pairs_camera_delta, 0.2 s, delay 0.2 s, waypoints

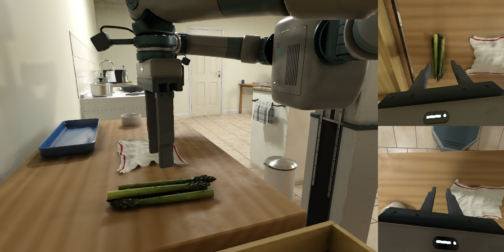R -88 -39 835, 2 97 24, 14 24 -96, 33. L -53 50 417, 1 97 24, -38 -22 90, 66. Base. Camera 235, -2 -97 -24

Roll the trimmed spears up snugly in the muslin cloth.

R: position x=+12 y=-1 z=+4 rotation rx=+0.1 ry=-8.9 rz=-2.4 grip=-3 | L: position x=+4 y=+2 z=-8 rotation rx=+0.3 ry=+9.6 rz=+2.3
